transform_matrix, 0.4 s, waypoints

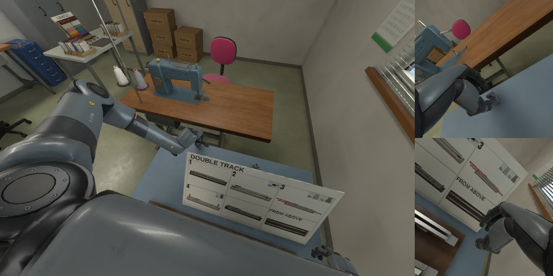R 155 -354 128, 0 0 -100, 100 -1 0, 29, tips 17 24 123, 26 69 125, 6 69 124, -13 40 67. L 547 201 56, 0 0 -100, -100 -9 0, 29, tips 17 -24 123, 26 -70 125, 6 -70 124, -13 -40 66. Base. Camera 120 20 745, 56 17 -81, 29 -96 0
right matrix: 0.012 1.000 0.001 0.155 1.000 -0.012 -0.001 -0.354 -0.001 0.001 -1.000 0.128; gripper: 0.029; thumb: 0.017 0.024 0.123; index: 0.026 0.069 0.125; middle: 0.006 0.069 0.124; ring: -0.013 0.040 0.067
left matrix: 0.086 -0.996 0.001 0.547 -0.996 -0.086 -0.001 0.201 0.001 -0.001 -1.000 0.056; gripper: 0.029; thumb: 0.017 -0.024 0.123; index: 0.026 -0.070 0.125; middle: 0.006 -0.070 0.124; ring: -0.013 -0.040 0.066
base: 0.000 0.000 0.000

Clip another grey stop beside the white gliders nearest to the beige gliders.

right index: 0.025 0.070 0.125; ring: -0.013 0.040 0.066
left matrix: 0.087 -0.996 0.001 0.549 -0.996 -0.087 -0.002 0.197 0.002 -0.001 -1.000 0.042; index: 0.025 -0.070 0.125; middle: 0.006 -0.069 0.124
